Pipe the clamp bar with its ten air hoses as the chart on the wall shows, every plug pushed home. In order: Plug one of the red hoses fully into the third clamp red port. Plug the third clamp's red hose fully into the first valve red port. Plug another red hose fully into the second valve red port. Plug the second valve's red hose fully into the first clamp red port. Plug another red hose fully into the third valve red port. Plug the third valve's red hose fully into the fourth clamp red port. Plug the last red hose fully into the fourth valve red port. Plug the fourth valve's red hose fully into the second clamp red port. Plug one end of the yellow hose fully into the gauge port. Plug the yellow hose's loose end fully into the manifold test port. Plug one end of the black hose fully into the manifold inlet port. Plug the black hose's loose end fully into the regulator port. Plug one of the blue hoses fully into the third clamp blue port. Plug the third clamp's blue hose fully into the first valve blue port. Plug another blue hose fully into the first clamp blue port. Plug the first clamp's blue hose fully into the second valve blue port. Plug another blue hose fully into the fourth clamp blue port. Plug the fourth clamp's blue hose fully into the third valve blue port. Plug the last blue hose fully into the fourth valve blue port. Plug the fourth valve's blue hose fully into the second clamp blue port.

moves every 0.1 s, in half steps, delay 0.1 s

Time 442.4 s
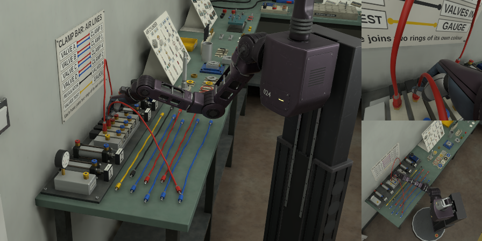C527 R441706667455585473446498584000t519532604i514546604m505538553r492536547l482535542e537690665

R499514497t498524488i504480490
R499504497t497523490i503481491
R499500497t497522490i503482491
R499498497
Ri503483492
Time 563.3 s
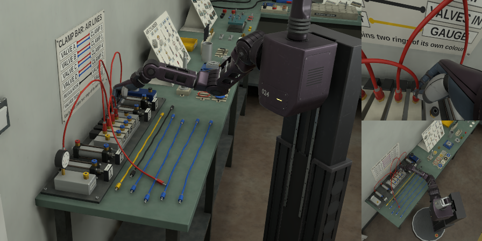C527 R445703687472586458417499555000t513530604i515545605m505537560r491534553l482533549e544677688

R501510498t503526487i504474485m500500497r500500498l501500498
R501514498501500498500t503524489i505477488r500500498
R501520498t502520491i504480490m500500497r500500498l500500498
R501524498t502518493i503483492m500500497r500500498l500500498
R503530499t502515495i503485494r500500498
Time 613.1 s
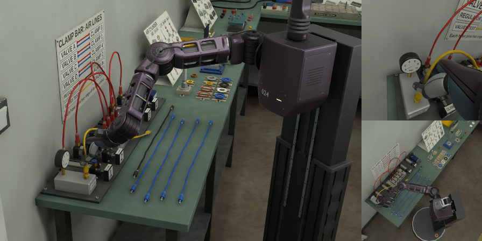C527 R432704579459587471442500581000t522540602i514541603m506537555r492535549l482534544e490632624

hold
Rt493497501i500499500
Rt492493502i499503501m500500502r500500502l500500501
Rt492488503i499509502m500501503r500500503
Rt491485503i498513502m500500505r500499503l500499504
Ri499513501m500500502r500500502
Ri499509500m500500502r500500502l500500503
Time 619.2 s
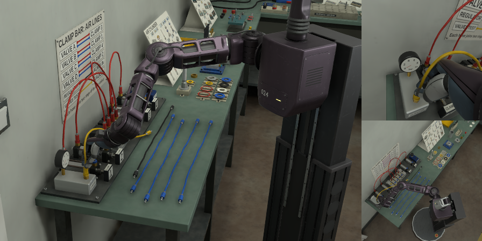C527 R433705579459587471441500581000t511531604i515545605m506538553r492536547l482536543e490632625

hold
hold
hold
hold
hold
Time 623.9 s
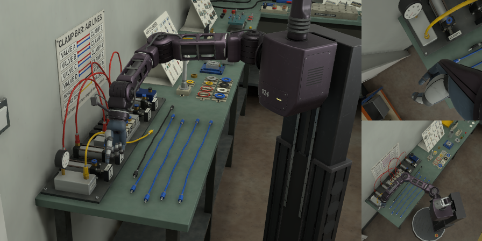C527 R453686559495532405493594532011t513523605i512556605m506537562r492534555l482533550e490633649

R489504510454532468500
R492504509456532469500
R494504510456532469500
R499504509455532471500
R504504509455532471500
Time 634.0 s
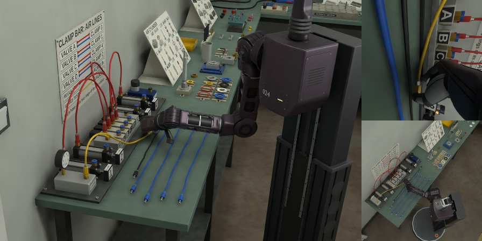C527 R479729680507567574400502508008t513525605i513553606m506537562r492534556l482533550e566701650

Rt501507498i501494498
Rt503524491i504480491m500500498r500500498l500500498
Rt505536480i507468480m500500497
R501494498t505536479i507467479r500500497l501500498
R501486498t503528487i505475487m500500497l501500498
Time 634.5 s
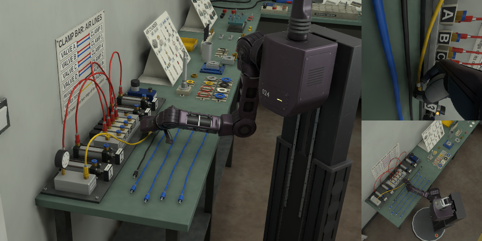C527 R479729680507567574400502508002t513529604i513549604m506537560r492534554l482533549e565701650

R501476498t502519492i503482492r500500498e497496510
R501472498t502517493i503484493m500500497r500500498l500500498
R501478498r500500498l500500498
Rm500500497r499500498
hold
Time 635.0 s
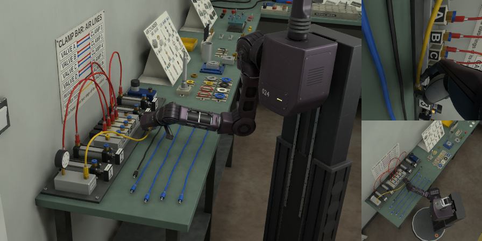C527 R479724680507567574400502508002t511528604i518549605m506537556r492534551l482533546e565700651

Rt505517493m500500498r500500498l500500498
hold
Rt506518493m500501498r500501498
hold
Rl501499502
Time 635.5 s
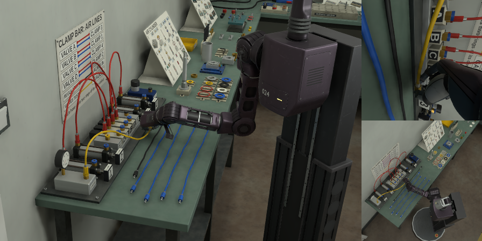C527 R479724680507567574400502508003t513528604i518548605m506538553r492534548l482533544e565700651

hold
hold
Rt503519493
hold
hold
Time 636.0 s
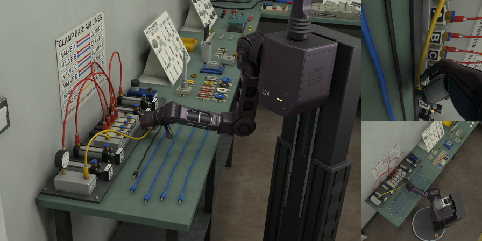C527 R479724680507567574400502508003t514528604i518548605m506538553r492534548l483532546e565700651

hold
hold
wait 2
R500488500494504510500
R500476500485508521500
R501470503475510534500
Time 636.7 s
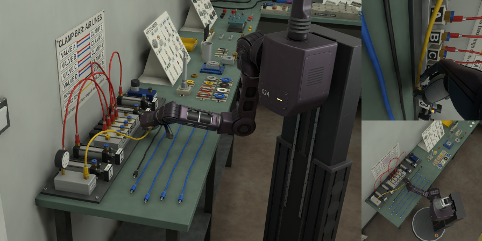C527 R479723680506569572400498509003t514528604i518548605m506538553r492534548l483532546e566700650

R502468504469512544500e532494524
R504468505462510547500e541486557
R502470504458506547500e544476575
R502470501456500543500e545468580
R504470498453496540500e542466569
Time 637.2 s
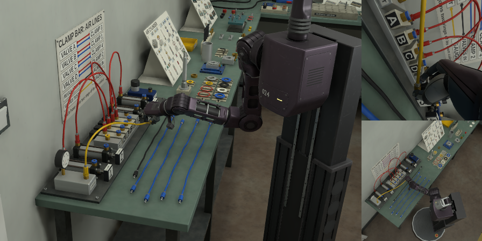C527 R478716681481586548408467523003t513528604i518548605m506538553r492534548l483532546e576696663

R503470495452492534500e539472551
R500468493452490530500e535474539
R498468492452486522500e526470543
R497468489451484515500e519466551
R497470486450484510500e509460559
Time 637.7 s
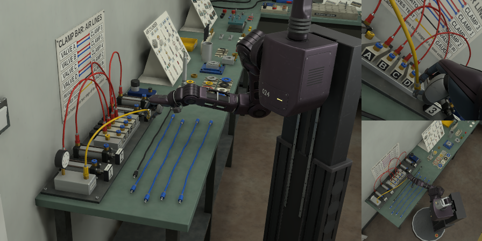C527 R478708678456590507416456532003t513528604i518548605m506538553r492534548l483532546e583689675

R493468484450484505500
R491470480449484500500
R487468476447484494500
R479466469445488486500
R473466463445492479500
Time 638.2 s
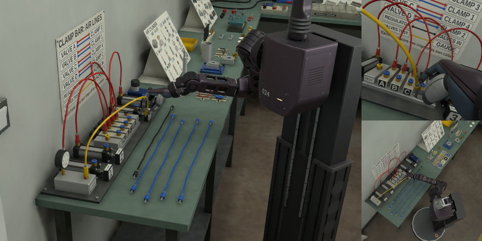C527 R475700672457582462412472538003t513528604i518548605m506538553r492534548l483532546e580677691

R466470456450502475500
R458474449456512472500
R455484447471526474500
R451492450482536480500
R449500456491542488500
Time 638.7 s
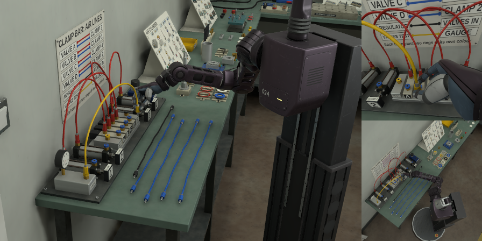C527 R466694660468571437414507551003t513528604i518548605m506538553r492534548l483532546e563680689

R452508460499546495500
R455514466504546500500e449546430
R456518469506544506500e455542427
R455522473507536509500
R454526475506528506500
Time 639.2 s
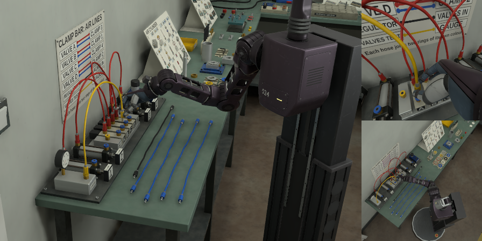C527 R453697652447571453440508579003t513528604i518548605m506538553r492534548l483532546e550691672

R457528479504516505500
R463526485
R479516492
R495506497
hold
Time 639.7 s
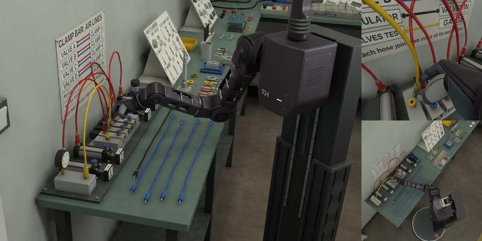C527 R444703649441570460448505585003t513528604i518548605m506538553r492534548l483532546e545693664

hold
hold
hold
hold
hold
hold
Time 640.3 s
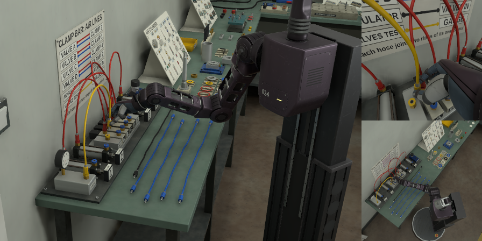C527 R444703649441570460447505585003t513528604i518548605m506538553r492534548l483532546e545693664

R494506483511500493500
R487512467520500486500
R486512469517500487500
R494510483509500493500
R500508493504500498500
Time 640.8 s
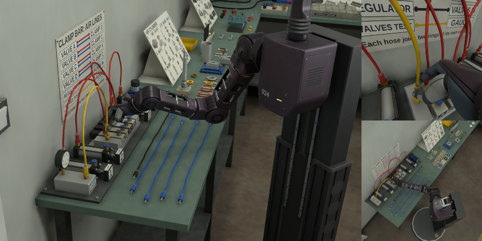C527 R442705645447578467448500585003t513528604i518548605m506538553r492534548l483532546e540693660

R504508498
R501510498
R501512498
R501512498
hold
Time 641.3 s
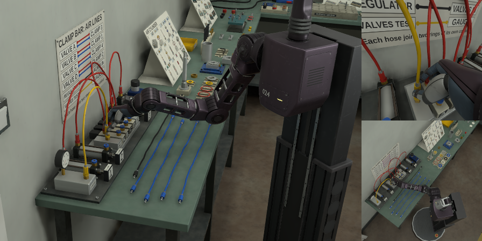C527 R442706645446578468448499585003t514528604i518548605m506538553r492534548l483532546e540693660

hold
hold
hold
R499500497
R499492497e494494506
R500492496
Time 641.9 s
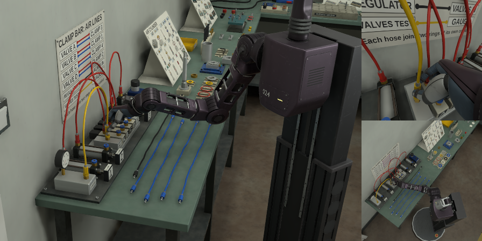C527 R443706645447578468448500585003t514528604i518548605m506538553r492534548l483532546e540693660

R502492497
hold
hold
hold
hold
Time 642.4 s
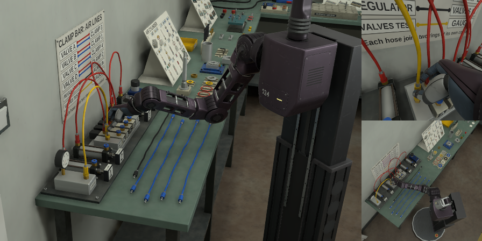C527 R442705644447578468448500585003t513528604i518548605m506538553r492534548l483532546e539693661

R501502498500500496500
R502504497501500491500
R502508497500500493500
R501510498
hold
hold
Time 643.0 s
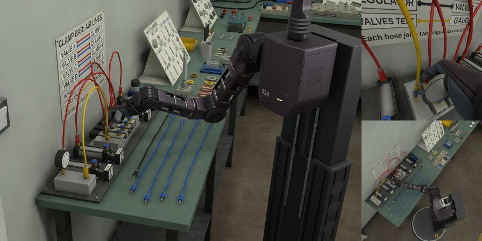C527 R443707644450580467448502585003t513528604i518548605m506538553r492534548l483532546e538692660

hold
hold
R501506498499500497500
R499508497501500494500
R499510497501500494500
R499514497501500494500
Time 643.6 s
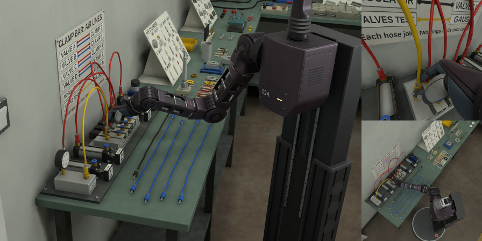C527 R443707644452582468448503585003t514528604i518548605m506538553r492534548l483532546e537692660

R501516498
R501514498
hold
hold
hold
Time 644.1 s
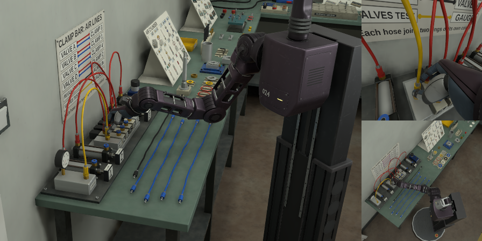C527 R443709645453582468448503585003t515528604i518548605m506538553r492534548l483532546e537692660

hold
hold
hold
R500506496t501510497i499492497
R500502496t499500500i500499500
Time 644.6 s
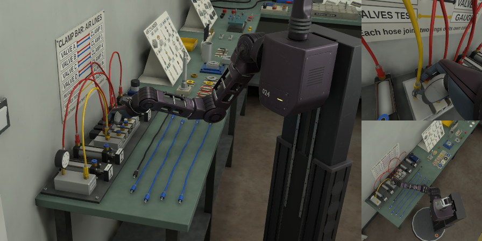C527 R443709644453582468448503585003t515528604i518549605m506538553r492534548l483532546e537692660

Rt500498500i500502500
R499500497t500498500
R499494497504500498500
R499484497507498497500
R497476498509496496500e489508461
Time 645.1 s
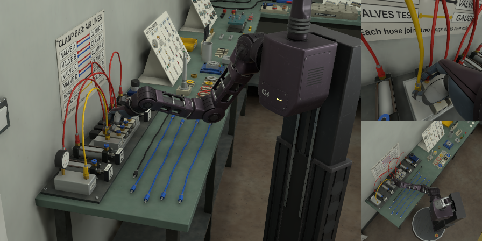C527 R442708644455584470448503585007t515525604i518551605m506538553r492534548l483532546e536692660

R498476496510496494500e494520420
R500486496508498495500e496518428
Re499506467
Rt499499500i498502500m500499504r500500502l500500501
Ri497503500m500500505r500499503l500500503
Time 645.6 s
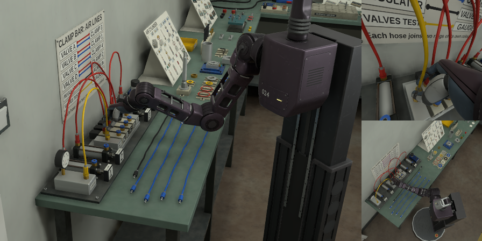C527 R442705644458587473446500584007t515525604i518551605m506538553r492534549l483532546e535694648

Rt498499500i497503501m500500505
Ri498502501m500500505r500500505
Ri498501500r500500504l500500501
Ri498500500m499499504l500500501
Rr500500502
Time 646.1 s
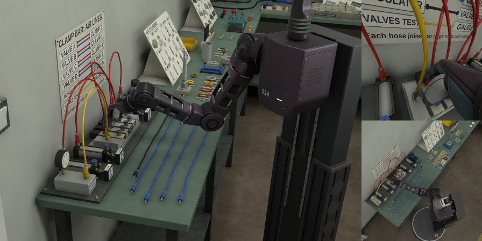C527 R442705644458586473446500584009t513524604i513554605m505537561r492534555l482532549e535694648

hold
Rl500501501
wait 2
R503492499t500504500i501494500e498502487
R502488501e497502477
Rt500504500i501494500e497502482
Rt500504500
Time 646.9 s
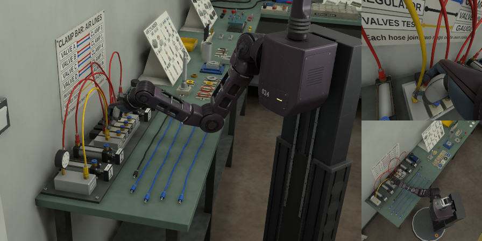C527 R442703644458586473446500584003t513528604i514549606m505537562r492534556l482533550e535695645

Rt500502500
R501500498t500508497i501490496m500500499r500500499l500500499
R502504497t502518492i503480490m501500497r500500497l500500498
R502508497t503524489i505475487l501500498
R504512498t503524489i505475487m500500497l501500498
R503516499t503528486i506472483m500500497r500500498l501501498
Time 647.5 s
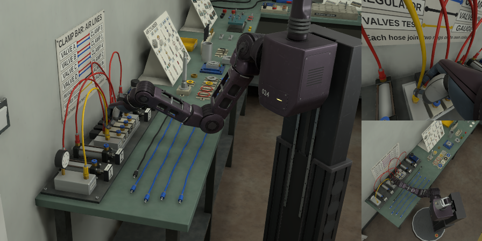C527 R442704644457586473446500584000t513531603i514546605m506537560r492534553l482533548e536695645

R501522498t503527487i506473484r500500498
R501526498t502525488i505475486m500500497r500500498l500500498
R502530497t502522490i505477488r500500498l500500498
R500534496t502521491i504478489m500500497r500500498
R500538496t501519492i503480490r500500498l500500498
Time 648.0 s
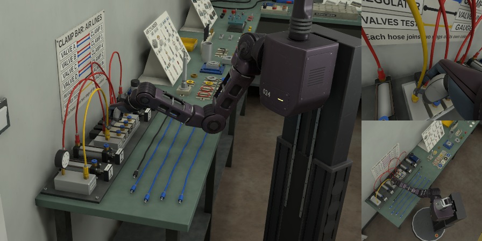C527 R443705644456585473446499584000t514531603i514546605m505537556r492534550l482534545e537695645

R498534496t501518493i504480491m500500498r500501498
R499534497t500517493i503481491m500501498l500501498
hold
R499534497t499517494i503482492r499501499
R499530497t500520492i504480490
R499518497t500523490i504477488
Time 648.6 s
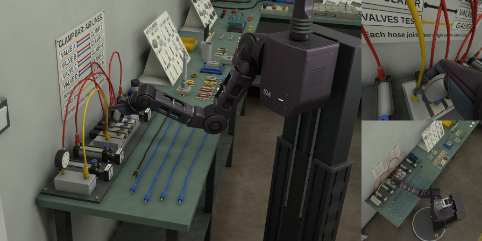C527 R442706644455585473446499584000t516530604i515545605m505538553r492535548l482535543e537696645

R498504496r500501499
R499496497
R500490496
R502490497t501522491i504479489
Rt501520492i504480490
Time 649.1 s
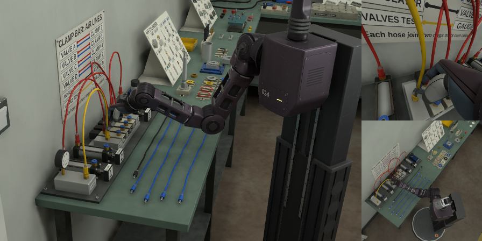C527 R442705644458587473446500584000t514530604i514545605m505538553r492536547l482535543e536695644

Rt501518493i503482492
Rt501516494i503484493
Rt501514495i503485494
Rt501512496i502487495
R503494499t501510497i502490496
R503492499t500508498i501492497
R503490499t500506499i501493498m500500501r500500501l500500501
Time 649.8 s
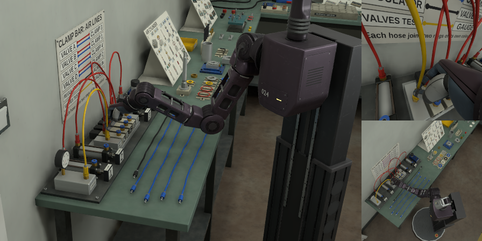C527 R442705644458587473446500584000t513529604i514546606m505538553r492536547l482535543e536695644

Ri501494498m500500502r500500502
Rt501505499i501495499m500499503r500499502l500499502
Ri501496499m500499503r500499503l501499502
Rt501504499m500499503l501499503
Ri500497499m500500503l500500501
R504500500t501501499i500501499m500500503r500500502l500500501
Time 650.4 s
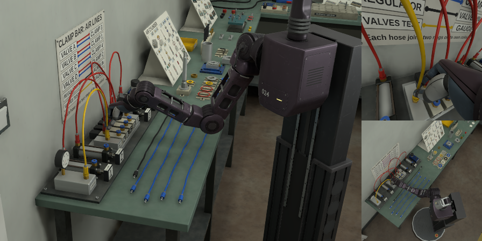C527 R442704644458586473446500584000t512529605i514546606m505537557r492535551l482534546e535695644

R506496501t501497500i499506500m500500504r500500503l500499502
R513490505t501494500i499509500m500500504r500501503l501498503e505504475
R520484510i499509500r500500502e510508452
R523486509r500500502l500500501e512508456
R529488510503494507500i500502500l500500501e527512486
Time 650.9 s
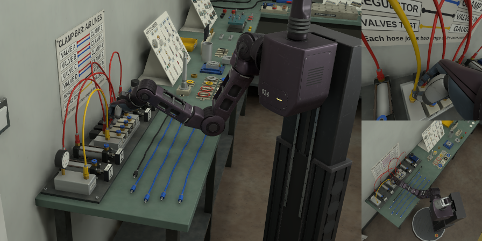C527 R445702646458586472446500584009t513524605i513554605m505537562r492535554l482532549e537696638

R553484513504480521500r500499501e572522524
R578474514507468535500l500500501e616524576
R587462498508458542500l500501501e631508620
R578460474506452541500e618488622
R564462452505448535500
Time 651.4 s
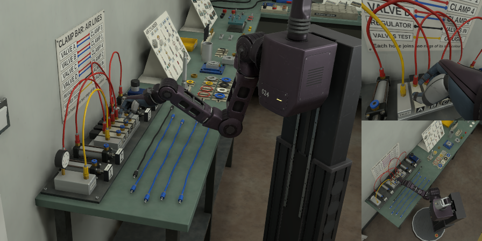C527 R460695647445576466430481569011t513523605i513555606m505537562r492534555l482533550e562699656

R555466435504446533500
R546476418503442530500
R537488410507442527500
R521506406512446526500
R509522403521448527500
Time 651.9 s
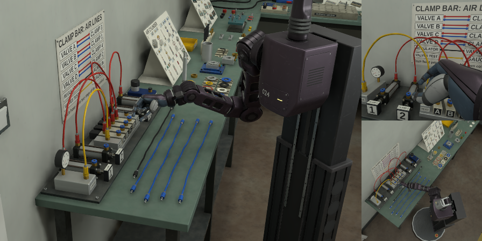C527 R472688629448565444415457529011t513523605i513555606m505537562r492534555l482533550e573693672

R498534410527452530500
R492538416532456533500
R489540428535460535500
R487538436538462539500
R486536445539462540500
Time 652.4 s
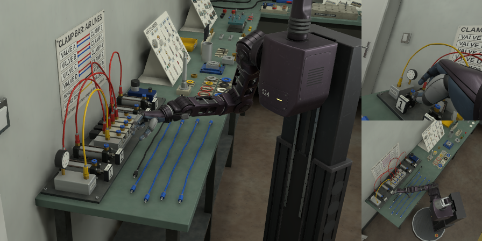C527 R471697608452566442427433484011t513523605i513555606m505537562r492534555l482533550e559688679

R487534455538462541500
R489530463538462541500
R490528471535464542500
R489526475535464542500
R491526480535462539500
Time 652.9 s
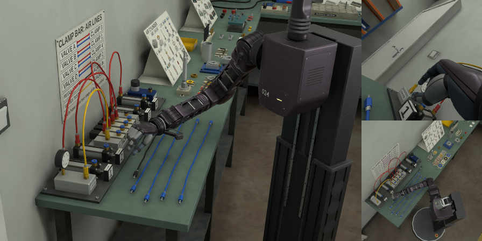C527 R467705599445565448466425443011t513523605i513555606m505537562r492534555l482533550e542681683

R491524488535460539500
R491524495535460539500
R493522500535460539500
R493522508534458537500
R495520513535456535500
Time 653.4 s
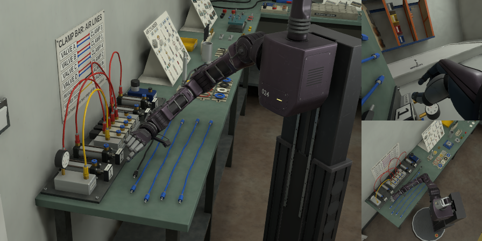C527 R465710597441560447514443419011t513523605i513555606m505537562r492534555l482533550e526669684

R493520519534456532500
R496518523534454532500
R497516528534452529500
R500514531533450527500
R503510530531448523500
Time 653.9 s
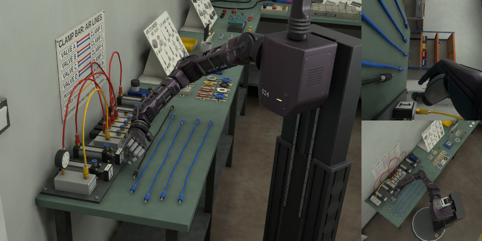C527 R464715603446560442559478422011t513523605i513555606m505537562r492534555l482533550e515659682

R509506528527444521500
R514504523523442516500
R521502512517444510500
R524506503511450504500
R520522498506464501500
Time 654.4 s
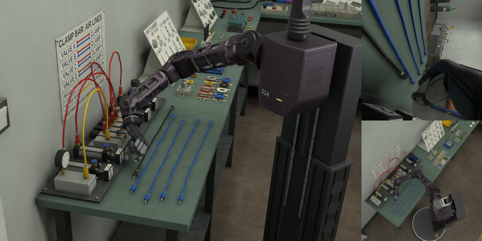C527 R467717609467566432590502457011t513523605i513555606m505537562r492534555l482533550e509656677

R515530495502480501500
R509522493500492500500
hold
hold
R503498499
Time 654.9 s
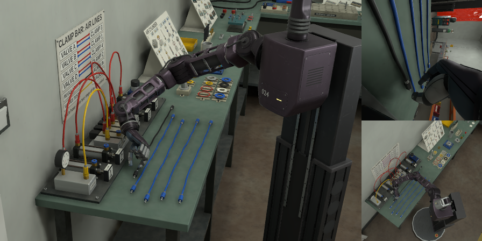C527 R470722608476567429595502470011t513523605i513555606m505537562r492534555l482533550e508659673

hold
R501508498502498501500
R502522497501498503500
R502528497501498503500
R504528498501498503500
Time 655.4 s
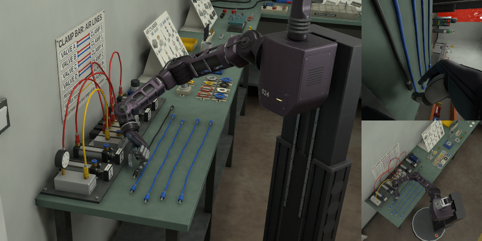C527 R470725608476567429596504471011t513523605i513555606m505537562r492534555l482533550e508661671

R503522499
R503516499
R501508498
hold
hold
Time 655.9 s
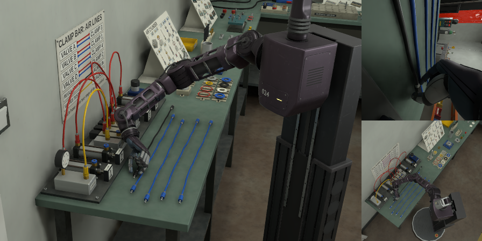C527 R470728608476566429596504472010t513523605i513555605m505537562r492534555l482533550e508663669

R502502497t500506500i501494500
R505500496
Rt500506500i501494500
R501500498i501493500
R499496497t501516495i503483494m500500499r500500499l500500499
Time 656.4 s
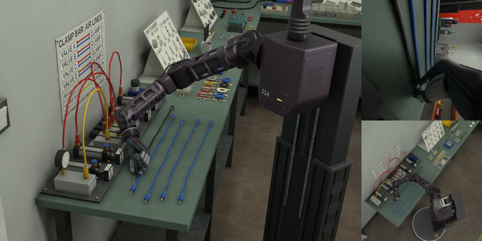C527 R470728607476567429596504472004t513527605i513551607m505537562r492534555l482533550e508663669

R499488497t503531485i506468483m500500497r500500498l500500498
R501476498t506541474i509461471r500500497l501500498
R502472501t506538476i508465474m500500497l501500498
R503480499t509530481i506474480m500500497r500500498l501500498
R501490498t507515490i501493496m500500498r500500498l500500498
